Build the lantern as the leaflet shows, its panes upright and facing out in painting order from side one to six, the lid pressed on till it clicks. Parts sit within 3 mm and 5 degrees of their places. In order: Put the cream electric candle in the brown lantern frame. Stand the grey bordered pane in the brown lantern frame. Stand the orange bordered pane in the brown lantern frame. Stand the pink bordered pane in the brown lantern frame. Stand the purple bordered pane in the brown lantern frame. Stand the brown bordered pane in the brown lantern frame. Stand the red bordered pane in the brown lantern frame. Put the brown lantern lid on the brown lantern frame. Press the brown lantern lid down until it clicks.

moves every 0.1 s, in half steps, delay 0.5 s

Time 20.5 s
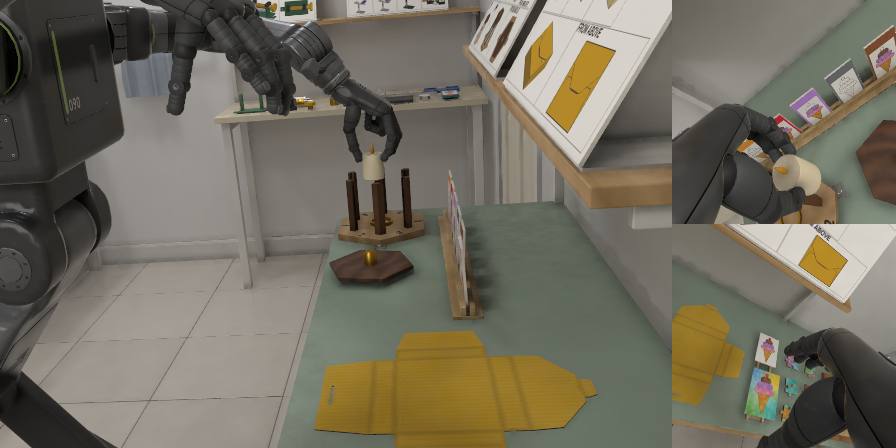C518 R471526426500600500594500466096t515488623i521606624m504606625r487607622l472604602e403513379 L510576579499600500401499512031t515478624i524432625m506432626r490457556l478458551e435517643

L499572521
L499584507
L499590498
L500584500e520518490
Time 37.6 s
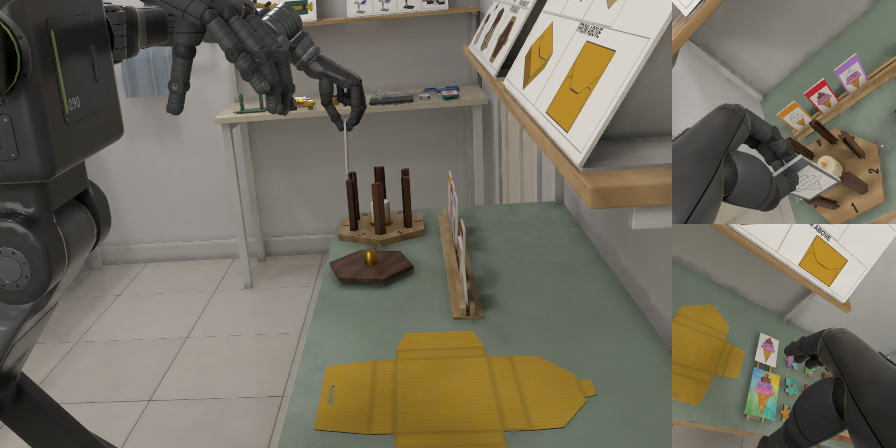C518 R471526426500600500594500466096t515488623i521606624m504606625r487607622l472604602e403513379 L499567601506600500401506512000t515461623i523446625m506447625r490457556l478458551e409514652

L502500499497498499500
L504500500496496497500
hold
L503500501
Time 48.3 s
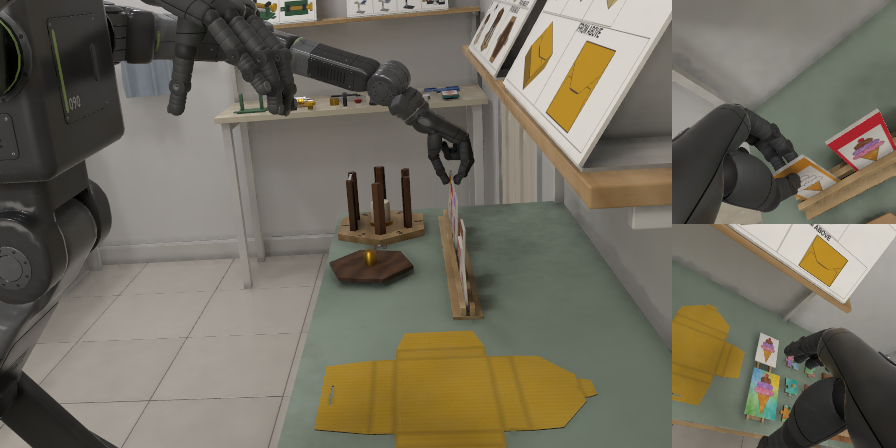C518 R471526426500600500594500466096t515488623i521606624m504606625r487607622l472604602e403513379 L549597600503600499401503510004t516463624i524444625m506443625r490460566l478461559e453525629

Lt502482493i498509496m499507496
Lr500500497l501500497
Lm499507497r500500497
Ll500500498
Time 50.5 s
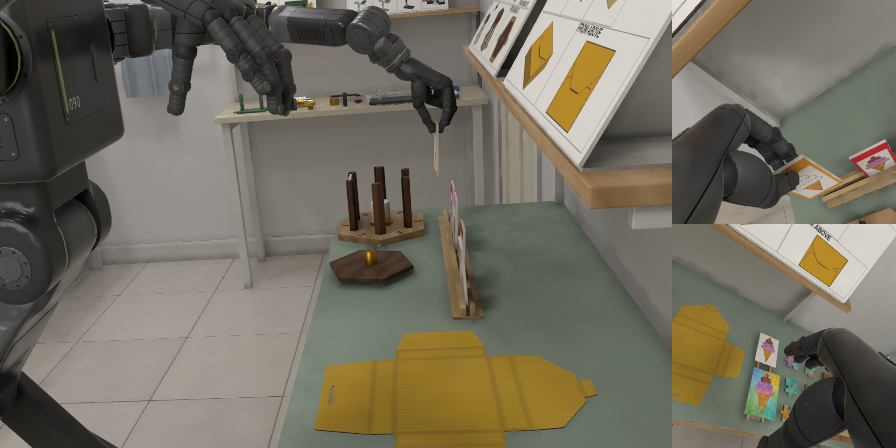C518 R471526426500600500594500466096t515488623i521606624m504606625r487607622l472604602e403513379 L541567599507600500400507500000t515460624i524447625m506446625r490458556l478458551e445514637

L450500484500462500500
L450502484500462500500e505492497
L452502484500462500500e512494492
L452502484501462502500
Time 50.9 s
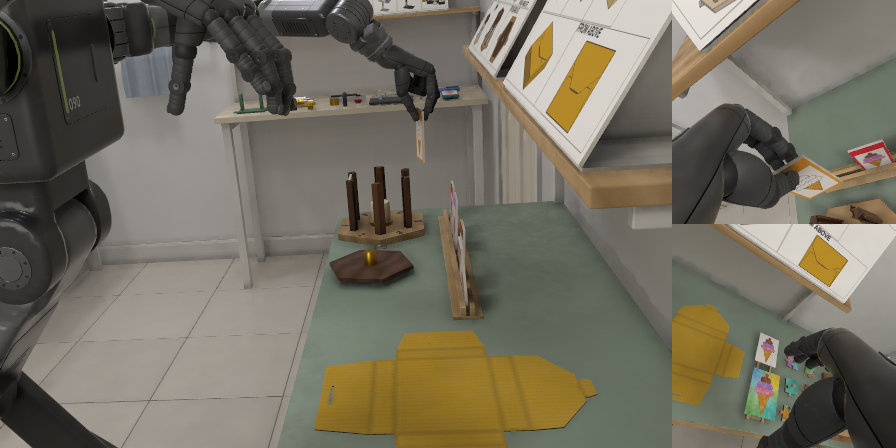C518 R471526426500600500594500466096t515488623i521606624m504606625r487607622l472604602e403513379 L532564597507600501402507480000t515460624i524447625m506446625r490458556l478458551e442513640

L451500482501462502500
L449502483501462502500
L450502484500462500500
L452502484500464500500
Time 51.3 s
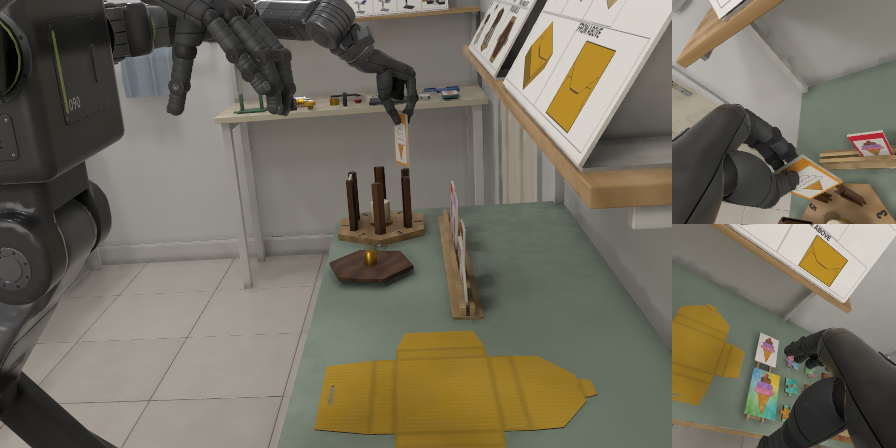C518 R471526426500600500594500466096t515488623i521606624m504606625r487607622l472604602e403514379 L523565594507600503410508457000t515460624i524447625m506446625r490458556l478458551e442513639

L454504484501464502500i497509496r500499500
L462504485501470502500
L471502492501476502500
L481502494500486500500
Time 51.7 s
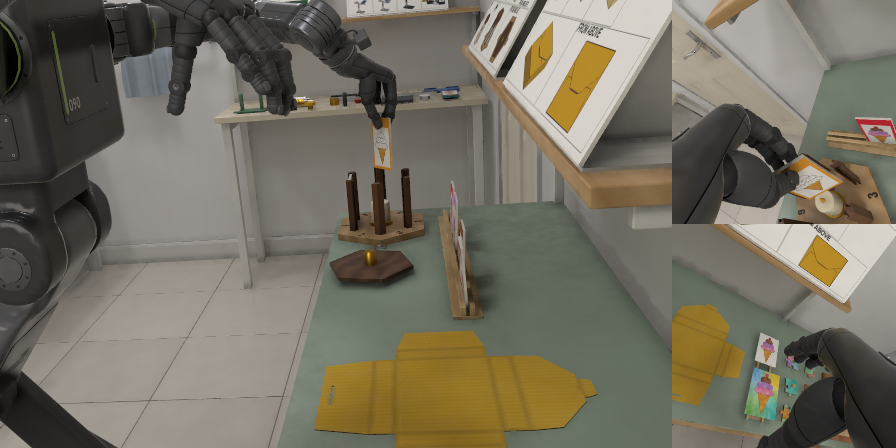C518 R471526426500600500594500466096t515488623i521606624m504606625r487607622l472604602e403513379 L514565591507600505424508436000t515460624i524447625m506446625r490458556l478458551e445513637

L490500498
hold
L501498502499500503500
hold
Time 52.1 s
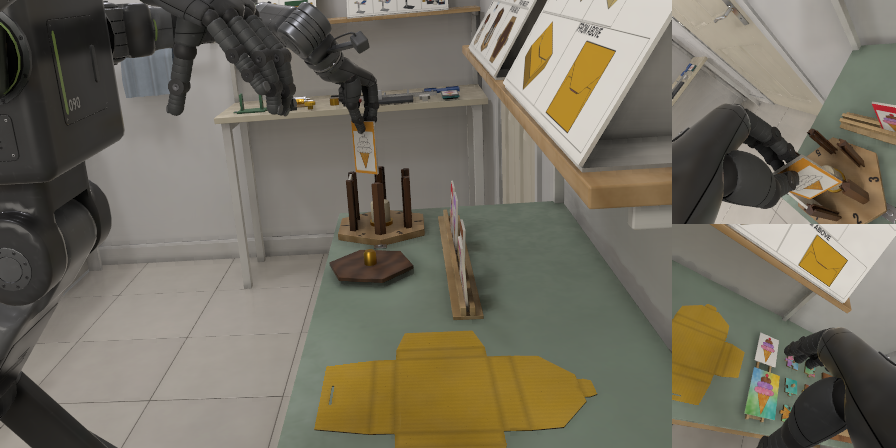C518 R471526426500600500594500466096t515488623i521606624m504606625r487607622l472604602e403513379 L506566589505600506438508422000t515460624i523447625m506446625r490457556l478458551e449514634

hold
L500502500500498500500
L500506500502498499500
L500510500503496501500
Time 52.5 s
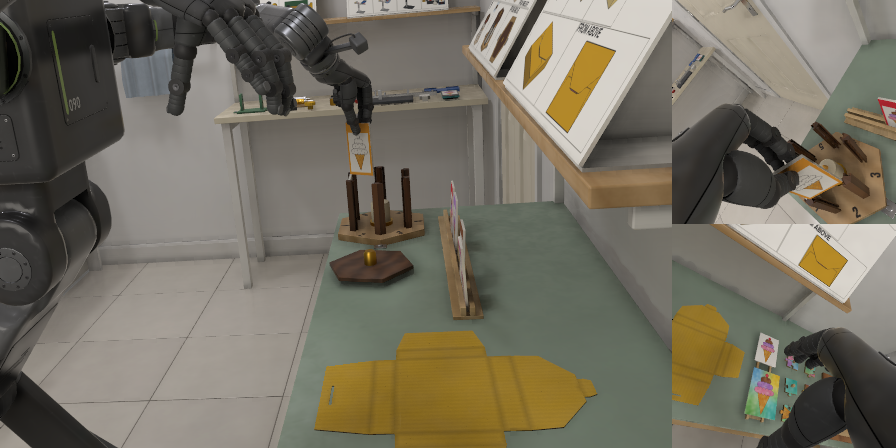C518 R471526426500600500594500466096t515488623i521606624m504606625r487607622l472604602e403513379 L505566588505600506441508420000t515460624i523447625m506446625r490457556l478458551e449515634

L498512501504496500500
L499512503503494501500e509498491
L499508503503496501500
L501502502
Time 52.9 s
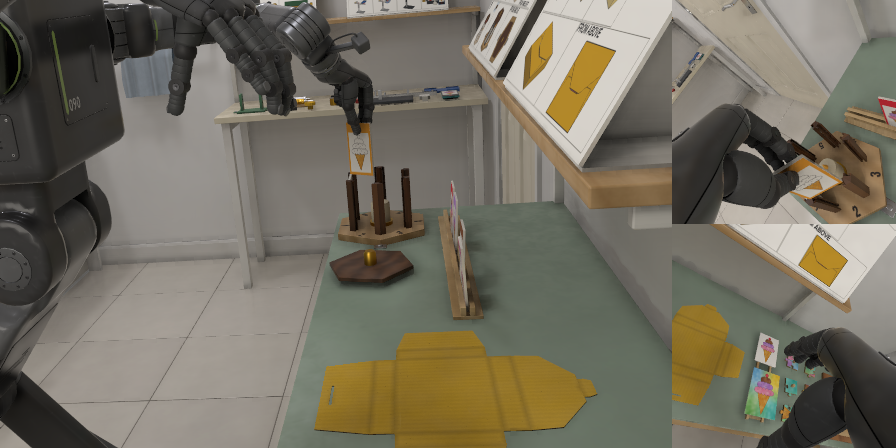C518 R471526426500600500594500466096t515488623i521606624m504606625r487607622l472604602e403513379 L505566588504600506441508419000t515460624i523447625m506446625r490457556l478458551e450515634

hold
hold
hold
L498500501
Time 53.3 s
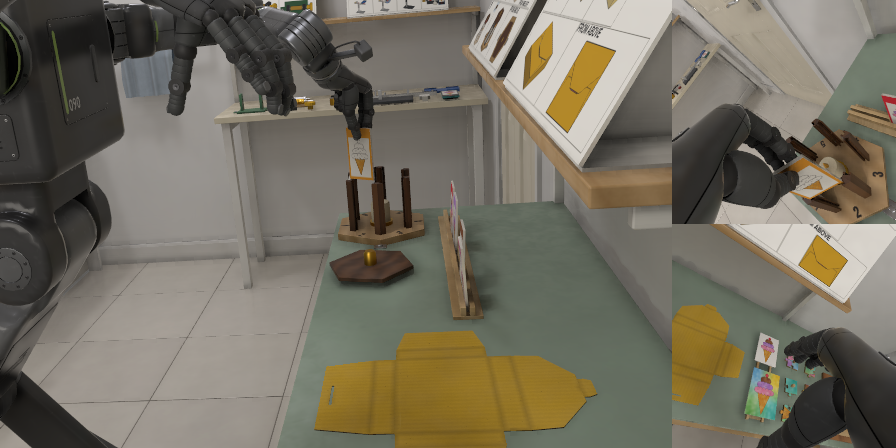C518 R471526426500600500594500466096t515488623i521606624m504606625r487607622l472604602e403513379 L505569589504600508444509418000t515460624i523447625m506446625r490457556l478458551e451515632

L498504501501500497500
L498506501
L498506501
L498506501
L500506500
L500508500
L501508502
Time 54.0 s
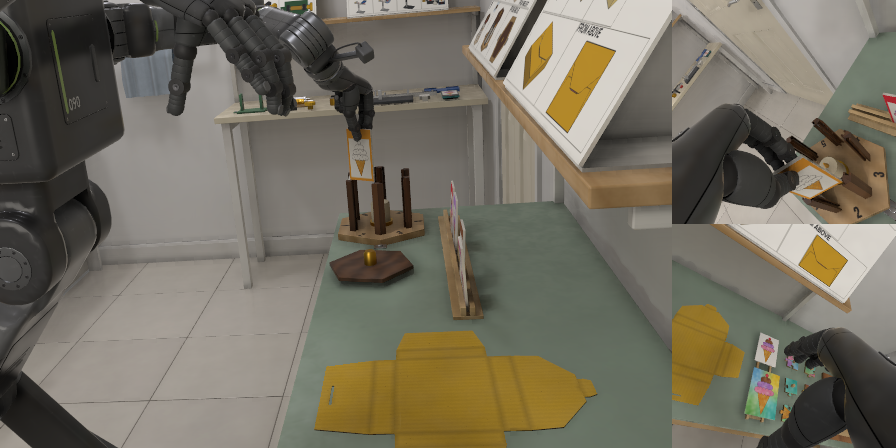C518 R471526426500600500594500466096t515488623i521606624m504606625r487607622l472604602e403513379 L505569589504599509444510418000t515460624i523447625m506446625r490457556l478458551e451515632

hold
hold
hold
L497506499
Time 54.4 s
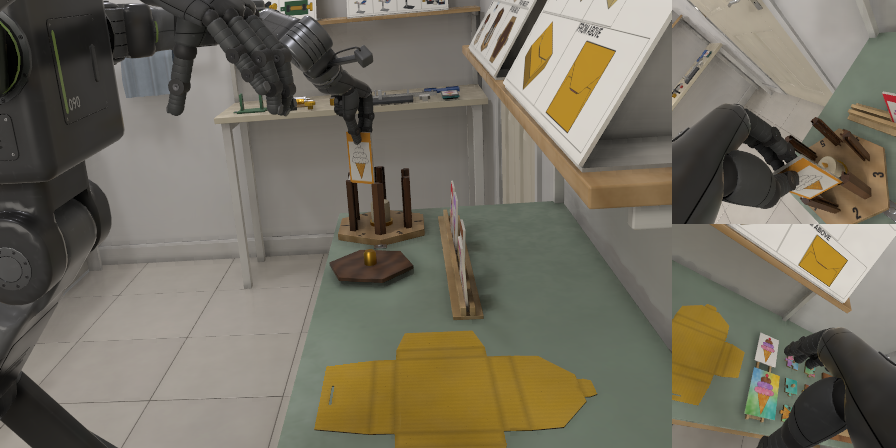C518 R471526426500600500594500466096t515488623i521606624m504606625r487607622l472604602e403513379 L505571589505599509444510418000t515460624i523447625m506446625r490457556l478458551e451516632

L496512497501500502500
L498520496
L500524500
L501530502
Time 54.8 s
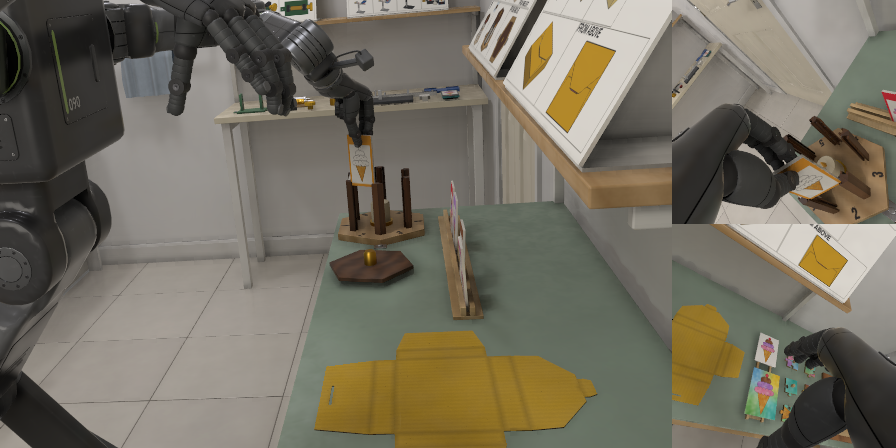C518 R471526426500600500594500466096t515488623i521606624m504606625r487607622l472604602e403513379 L505572589505599509444510418000t515460624i523447625m506446625r490457556l478458551e451516632

L499534503
L498536501
L498536501
L498536501
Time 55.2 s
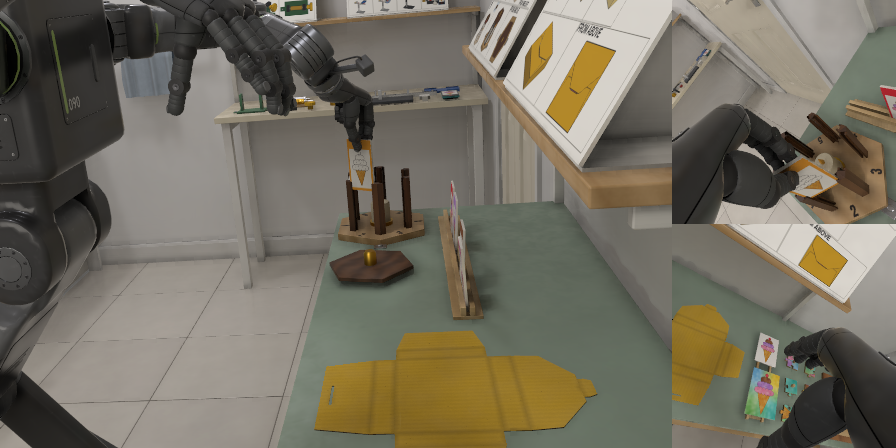C518 R471526426500600500594500466096t515488623i521606624m504606625r487607622l472604602e403513379 L505575588504599510444510418000t515460624i523447625m506446625r490457556l478458551e452518631

L498536501
L498534501e503510496
L498532501e503510496
L500530500e505508496
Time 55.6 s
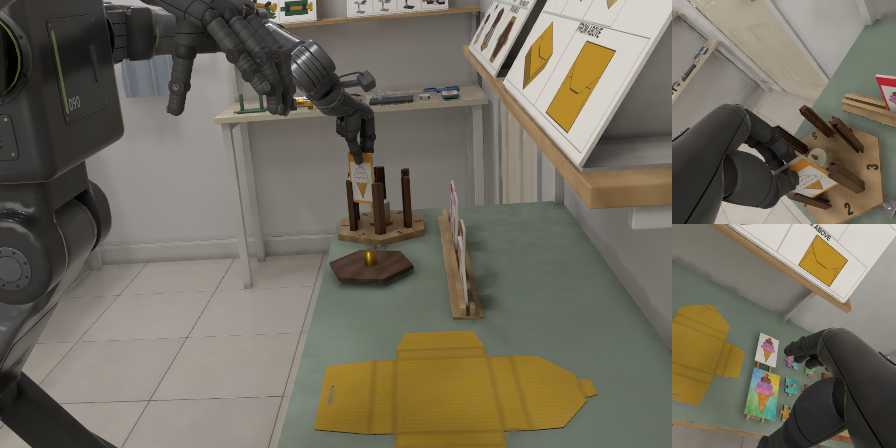C518 R471526426500600500594500466096t515488623i521606624m504606625r487607622l472604602e403513379 L505582589504599510444510418000t515460624i523447625m506446625r490457556l478458551e452521631

L500530500
L500526500
L498520501
L498514501
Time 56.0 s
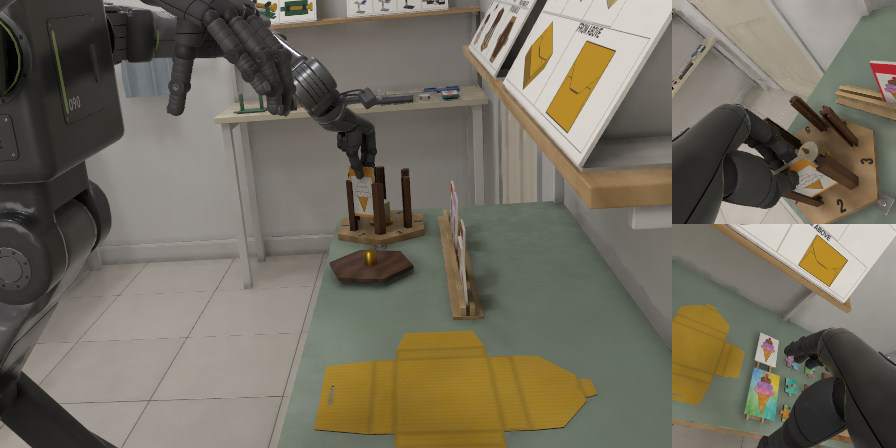C518 R471526426500600500594500466096t515488623i521606624m504606625r487607622l472604602e403513379 L505589589504599510444510418000t515460624i523447625m506446625r490457556l478458551e452523630

L500510500
L500506500
L500504500
hold
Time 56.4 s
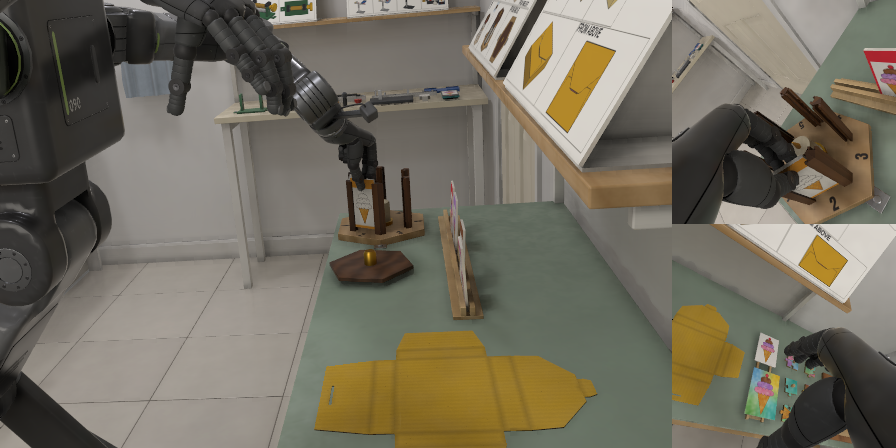C518 R471526426500600500594500466096t515488623i521606624m504606625r487607622l472604602e403513379 L505594589504599510444510418000t515460624i523447625m506446625r490457556l478458551e453525629

hold
Lt502492497i499504498m500504498
Lt500501500i500501500m500501500
Li500499500m500499500
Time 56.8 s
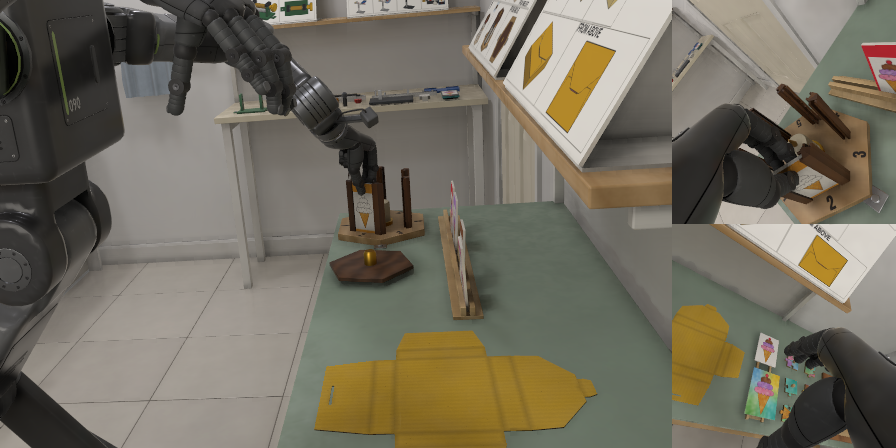C518 R471526426500600500594500466096t515488623i521606624m504606625r487607622l472604602e403513379 L505595589504599510444510418000t515460624i523447625m506446625r490457556l478458551e453526629

Lt500501500i500498500m500498500
Lt500502500i500498500m500497500
Lt500503500i500497500m500497500
Lt500509500i500491500m500492500r500502503l501502502
Li500491500m500492500r500503504l500501503
Lr500502506l501502506
hold
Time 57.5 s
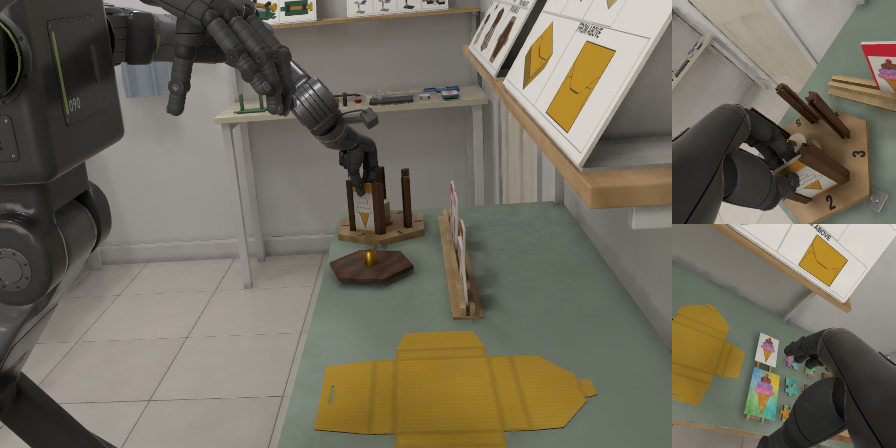C518 R471526426500600500594500466096t515488623i521606624m504606625r487607622l472604602e403513379 L505596589504599510444510418004t515463624i524444625m506444625r490457556l478458551e453526629

Lr500500503l500500503
Lr500500502l500500502
Lr500500502l500500502
Lr500500502
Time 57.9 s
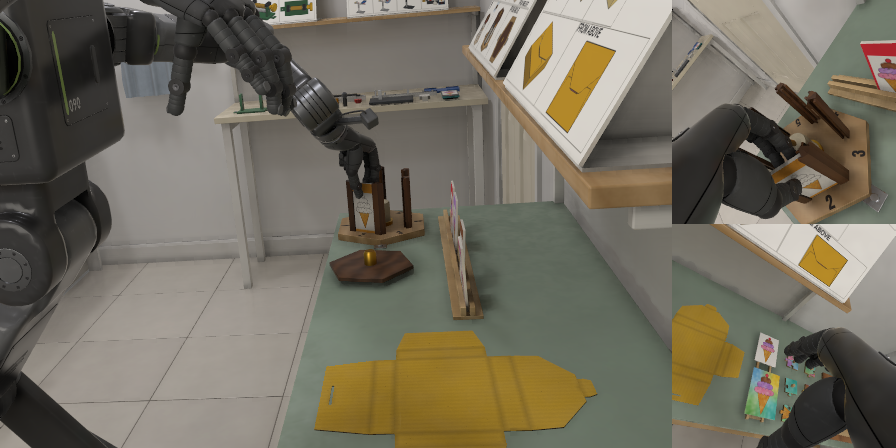C518 R471526426500600500594500466096t515488623i521606624m504606625r487607622l472604602e403513379 L505596589504599510444510418020t515471624i524436625m506436625r490460560l478460555e453526629

Lm501500500r500500502
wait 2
L500480500t500506500i500494500m500494500
L499458498t500511500i500488500m500488500
L502434490500504500500t500511500
L506430479498508501500
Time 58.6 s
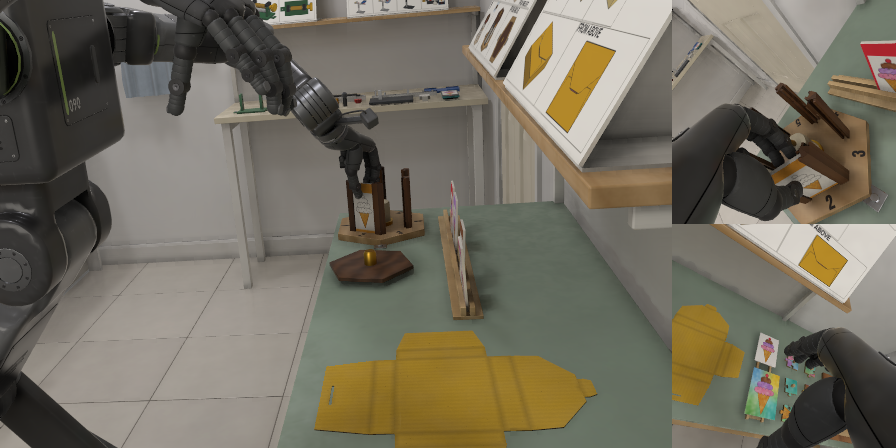C518 R471526426500600500594500466096t515488623i521606624m504606625r487607622l472604602e403513379 L505596589504599510444510418022t515472624i524435625m506435625r490460566l479461559e453526629

L518448451495518504500e521476483
L528474426493526508500e535484467
L538494405491534509500e544492454
L539500403491536509500e542500450
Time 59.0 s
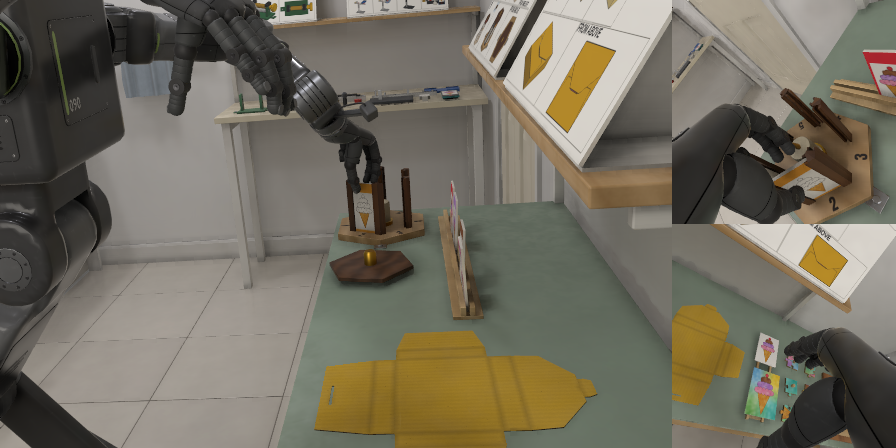C518 R471526426500600500594500466096t515488623i521606624m504606625r487607622l472604602e403513379 L505590588504599510443510418041t515481624i524425625m507425625r490460566l479461559e453524630

L539498403492536506500e539500452
L536496406492536506500e536502451
L536496406491534509500e535500449
L537496404491534509500e535498445
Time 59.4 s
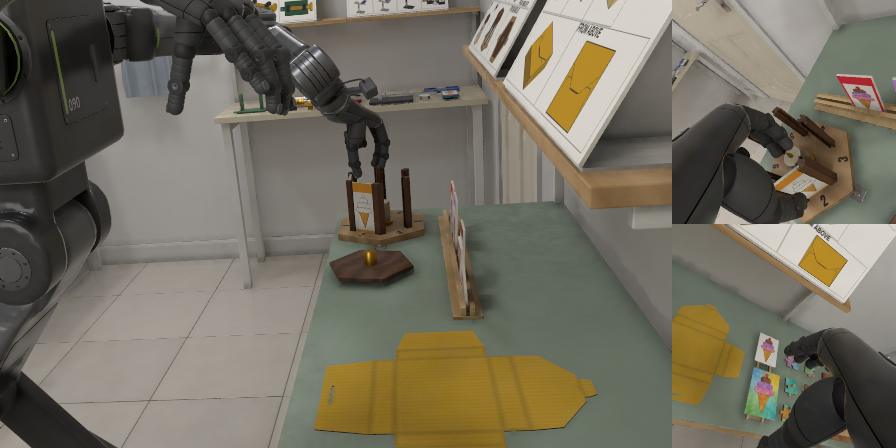C518 R471526426500600500594500466096t515488623i521606624m504606625r487607622l472604602e403513379 L509583576501600505431505428046t515483624i524423625m507423625r490460566l479461559e458521625

L536496402490534507500e533498444
L535496403490536507500
L537500404493534508500
L540508405494534510500
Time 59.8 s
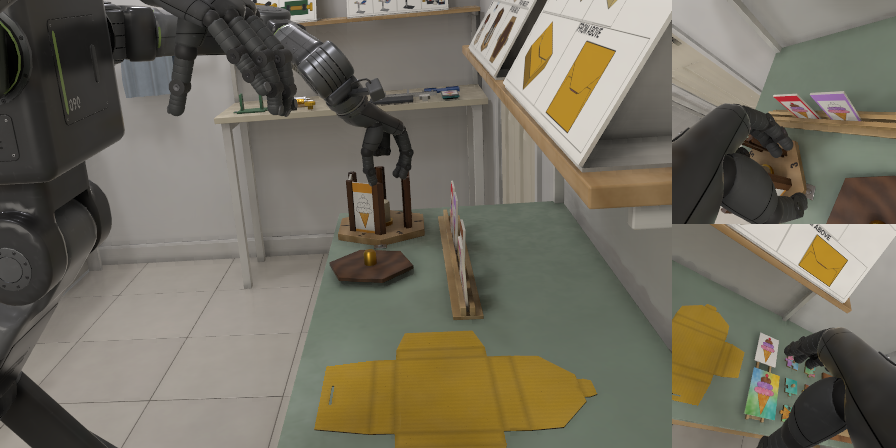C518 R471526426500600500594500466096t515488623i521606624m504606625r487607622l472604602e403513379 L516583557496600501416497445046t515484624i524423625m507423625r490460566l479461559e465521615

L542512404496532511500
L541512406496532511500
L538512405498532510500e523504406
L537510408498532510500
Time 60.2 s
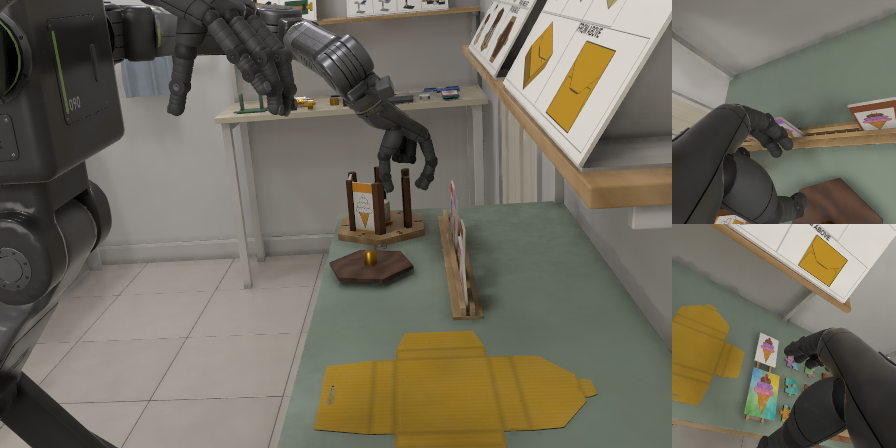C518 R471526426500600500594500466096t515488623i521606624m504606625r487607622l472604602e403513379 L523583539490599497407490466046t515484624i524423625m507423625r490460566l479461559e471521603

L536510411498532510500
L535510416498530510500
L526510431497524508500
L518508451497516504500
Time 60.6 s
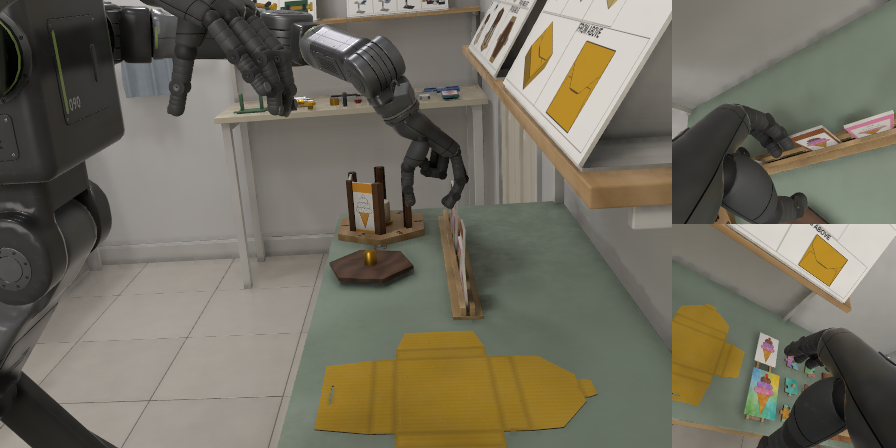C518 R471526426500600500594500466096t515488623i521606624m504606625r487607622l472604602e403513379 L531585520481598498403481486046t515484624i524423625m507423625r490460566l479461559e476523587

L509504478498508501500
hold
L499498503
hold
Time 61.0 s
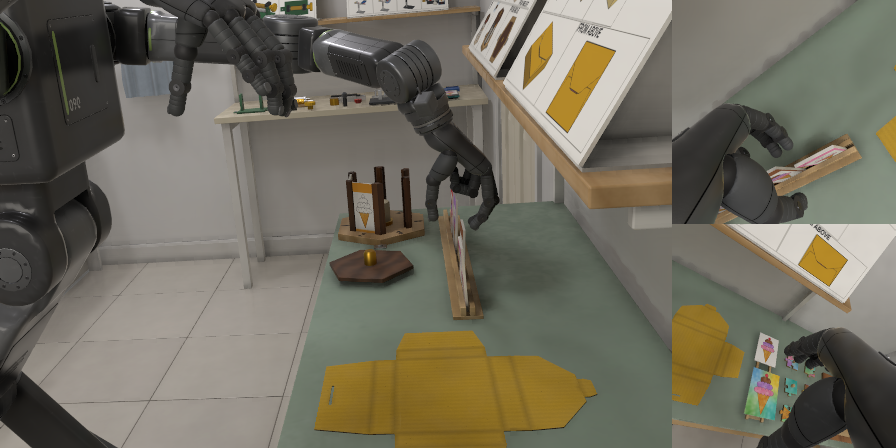C518 R471526426500600500594500466096t515488623i521606624m504606625r487607622l472604602e403513379 L537587504474597502404474506046t515484624i524423625m507423625r490460566l479461559e478525568

hold
Li498503501m498503501r500501497l500501497
Li499505500m498506499
Li500506500m498506499r500501497
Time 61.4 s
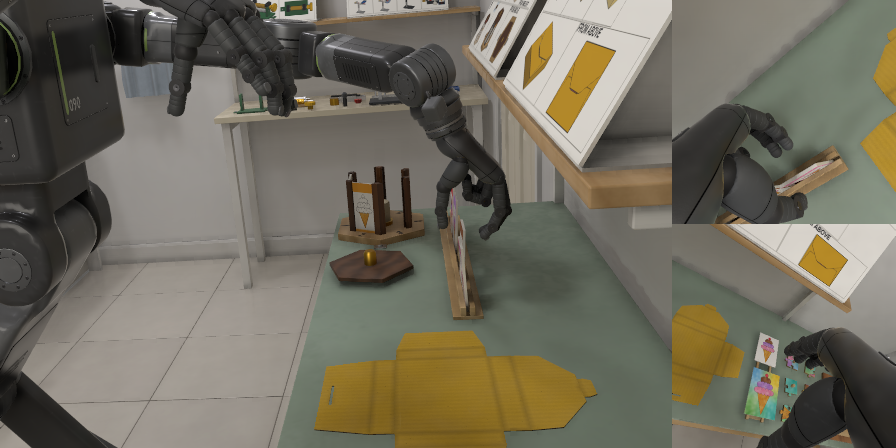C518 R471526426500600500594500466096t515488623i521606624m504606625r487607622l472604602e403513379 L538588501474596502404474509046t515484624i524423625m507423625r490460566l479461559e477526563

Li500507499m498506499r500501497l501501498
Li500506499m499505499r500501497l501501498
Li499506499m499505499r500501497
Li499505499m500505499
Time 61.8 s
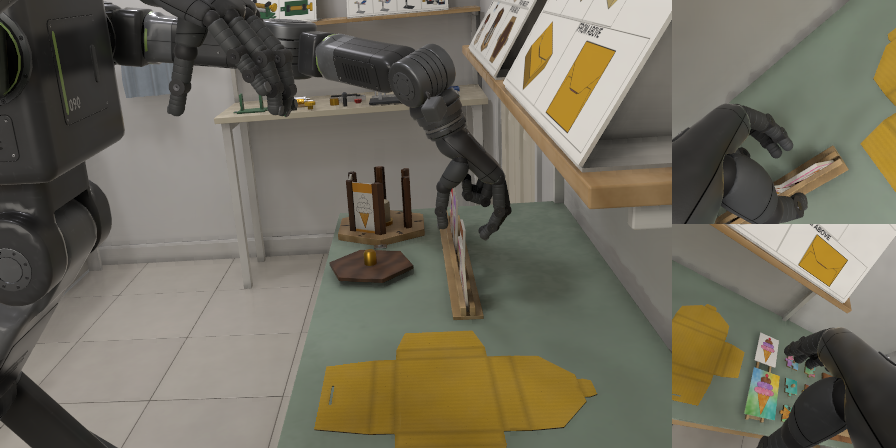C518 R471526426500600500594500466096t515488623i521606624m504606625r487607622l472604602e403513379 L538588501474597502404474509043t515484624i522425626m505426625r490460564l478461557e477526563

Li500505499m500505499
Li500505499m500505499r500500499
Li500504500m500505499
Li499504500m501505499
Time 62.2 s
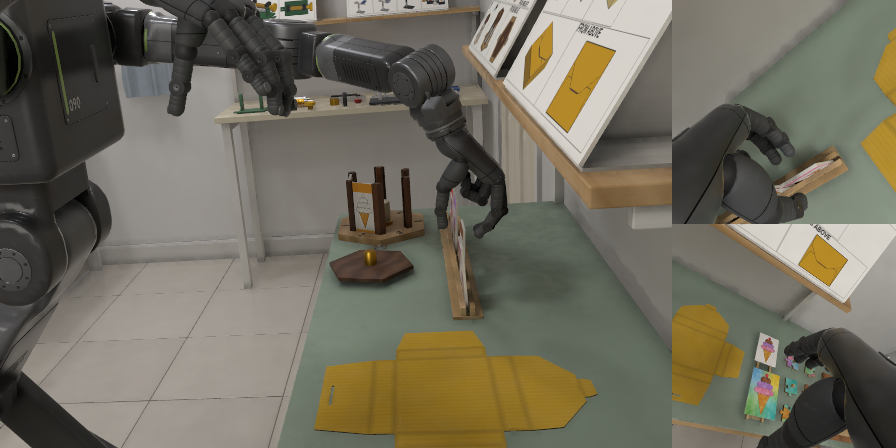C518 R471526426500600500594500466096t515488623i521606624m504606625r487607622l472604602e403513379 L538588501474597502404474509036t515484624i522433625m504433624r490462560l479462555e477526563

Li499504499m501505499
Li499506499m501505499
Li500506499m500505499
Li500505498m500505498
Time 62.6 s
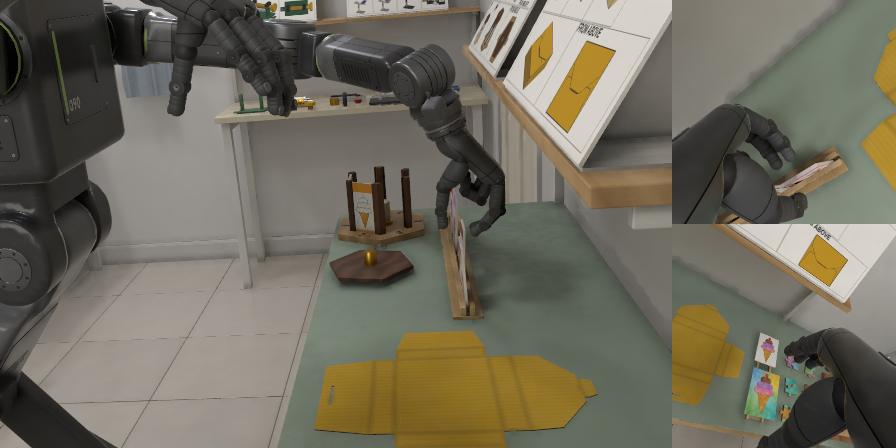C518 R471526426500600500594500466096t515488623i521606624m504606625r487607622l472604602e403513379 L538588501474597502404474509030t515484624i522439624m503439623r491462559l479462554e477526563

Li500506498m500505498
L499498503i499506498m500505498
Lm500505498
Li499504498
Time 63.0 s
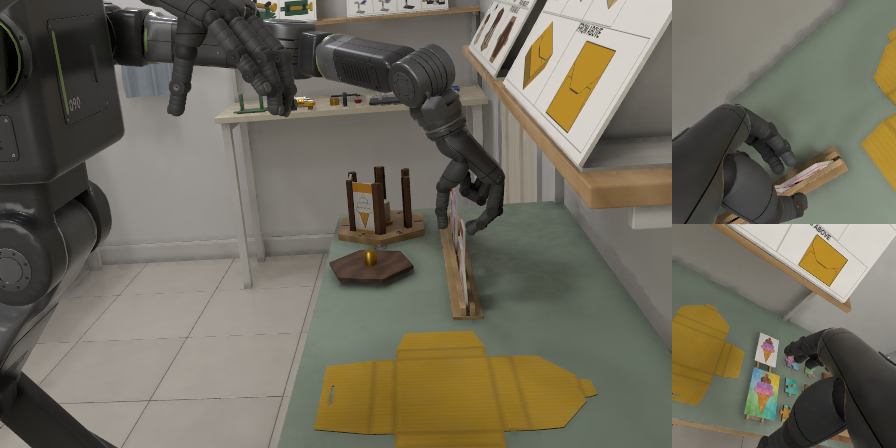C518 R471526426500600500594500466096t515488623i521606624m504606625r487607622l472604602e403513379 L538588501474597502404474509023t515484624i521445623m504445621r491462559l479462554e477526563

hold
Li500502499m500501500
L499500503
L501504502
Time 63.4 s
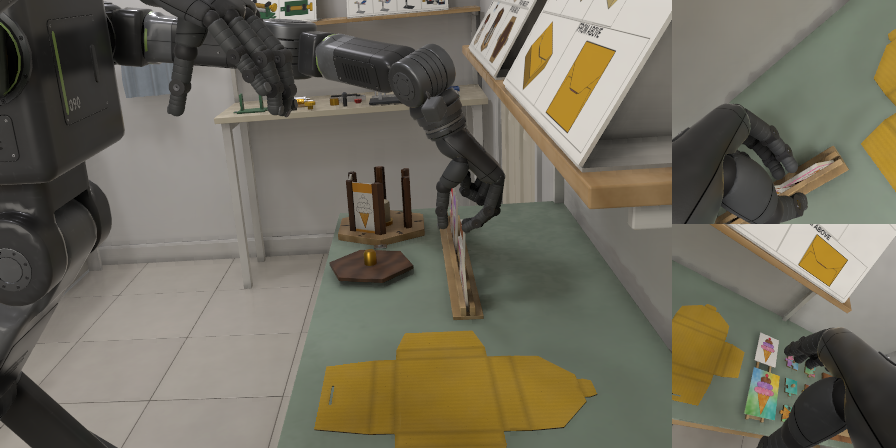C518 R471526426500600500594500466096t515488623i521606624m504606625r487607622l472604602e403513379 L539588501474597502404474509017t515484624i520452621m504451619r491462559l479462554e477526563

L503512501
L504518500
L507524501
L504524500
L503524501
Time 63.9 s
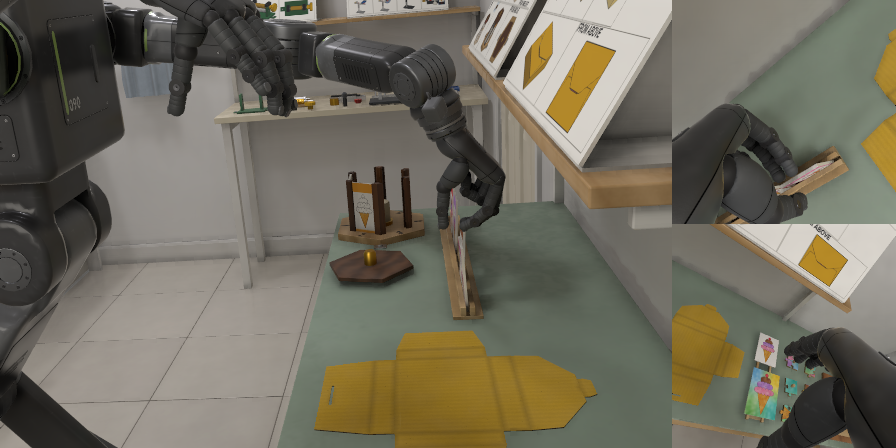C518 R471526426500600500594500466096t515488623i521606624m504606625r487607622l472604602e403513379 L539589501474597502404474509014t515484624i520455619m504453618r491462559l479462554e477526563

L501524502
L499524503
L499518503
L496510502
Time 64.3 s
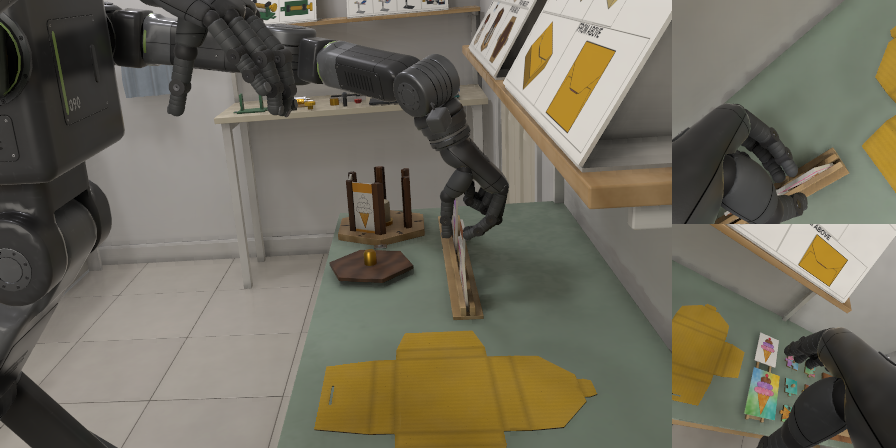C518 R471526426500600500594500466096t515488623i521606624m504606625r487607622l472604602e403513379 L540593500474596502404474509014t515484624i520455619m504453618r491462559l479462554e476528561

hold
hold
hold
Lt501492501
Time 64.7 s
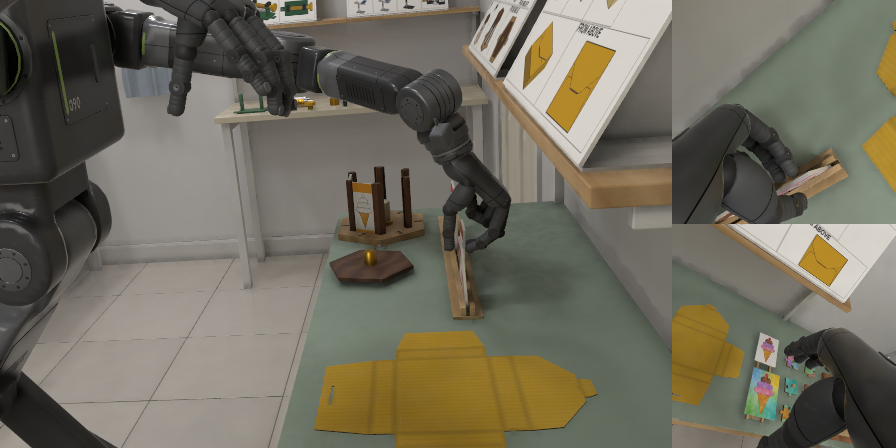C518 R471526426500600500594500466096t515488623i521606624m504606625r487607622l472604602e403513379 L540598501474597502404474509014t515484624i520455619m504453618r491462559l479462554e476531559

Lt499497502
Lt500497502
Lt500494501
Lt501490500
Lt502489499
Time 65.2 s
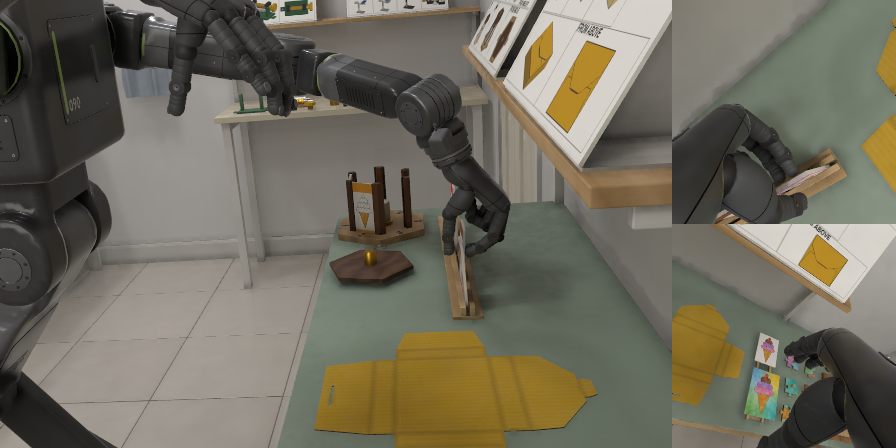C518 R471526426500600500594500466096t515488623i521606624m504606625r487607622l472604602e403513379 L540598500474597502404474509013t515482624i520455619m504453618r491462559l479462554e476531559

Lt502488499
Lt502488498
Lt501488498
L499498503t501485496i500502499m501501499
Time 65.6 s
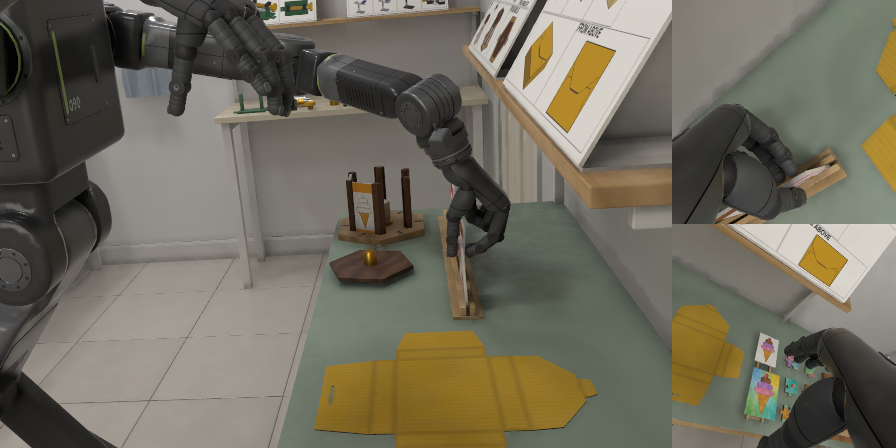C518 R471526426500600500594500466096t515488623i521606624m504606625r487607622l472604602e403513379 L540598500474597502404474509006t515475626i520455619m504453618r491462559l479462554e476531559

Lt501484495i500504498m501502498
Lt500483495i500505498m501504497
Lt500483495m500506497
L498490501t499482494m499505497
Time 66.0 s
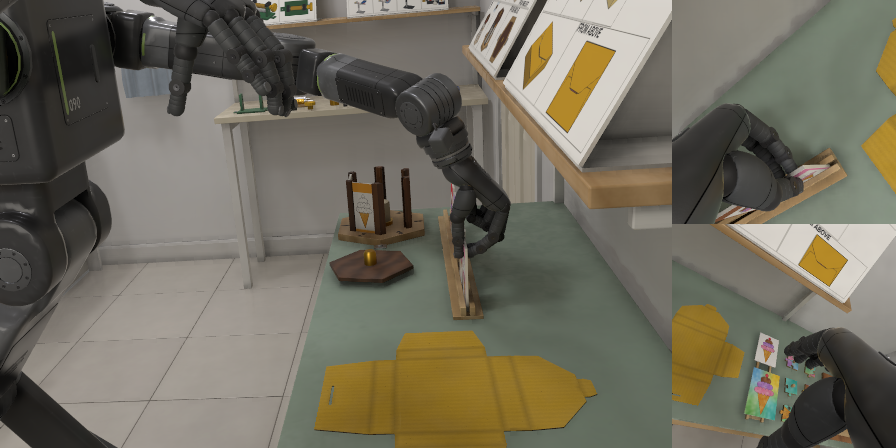C518 R471526426500600500594500466096t515488623i521606624m504606625r487607622l472604602e403513379 L540598500474597502404474509000t516467626i520453620m504453619r491462559l479462554e476531559

L496476500
L492456506500496500500e509472518
L484442517500490500500
L472434534501482502500
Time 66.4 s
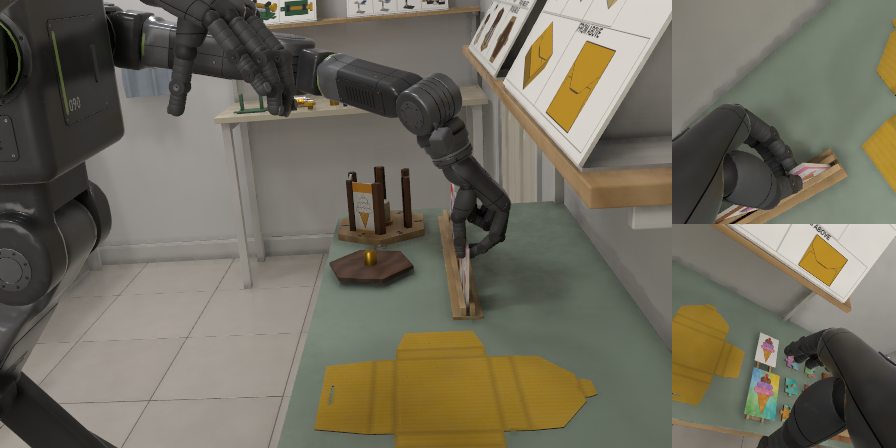C518 R471526426500600500594500466096t515488623i521606624m504606625r487607622l472604602e403513379 L540598500474597502404474509000t516466626i521452621m506452619r491462559l479462554e476531559

L459438547499476503500
L450442558499470503500
L448448561499466503500
L449448559500466504500
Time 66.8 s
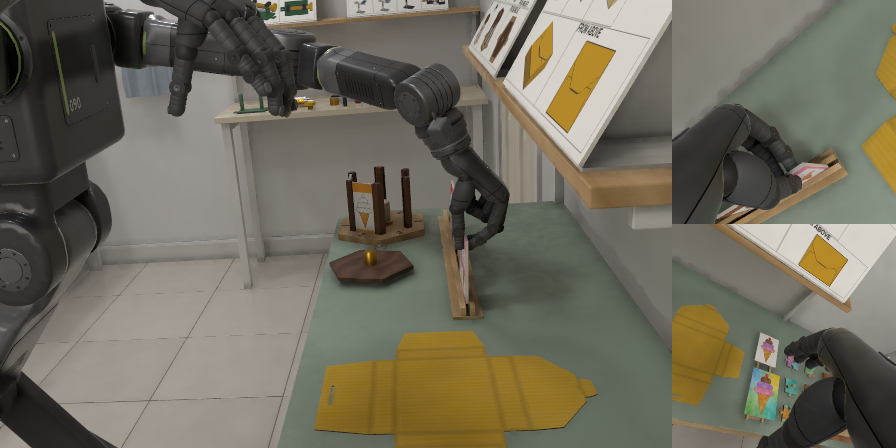C518 R471526426500600500594500466096t515488623i521606624m504606625r487607622l472604602e403513379 L539592501474597502404474507000t515465626i521452621m504452619r491462559l479462554e477527563

L448452557500466504500e494472561
L450456558500466504500e492472557
L458464559500464504500
L469472560500462504500
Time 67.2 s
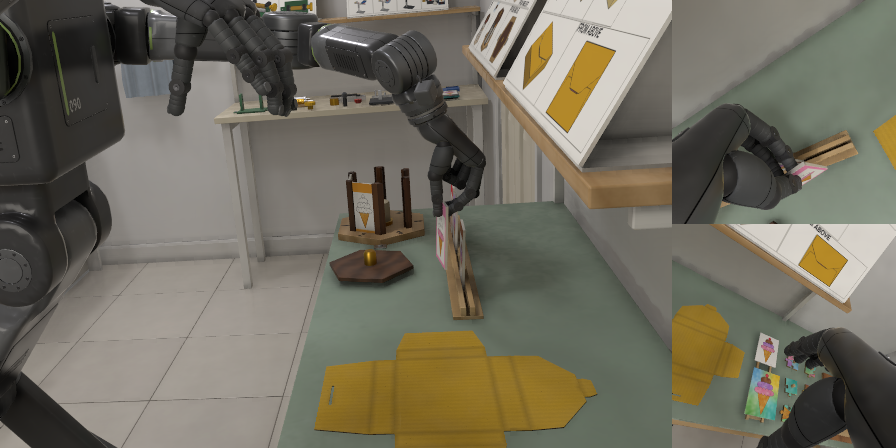C518 R471526426500600500594500466096t515488623i521606624m504606625r487607622l472604602e403513379 L531581510474596496404473489000t515465626i521452621m504452619r491462559l479462554e478522577

L483478560499460503500
L489484559501460502500
L489486559501460502500
L486488558498462501500
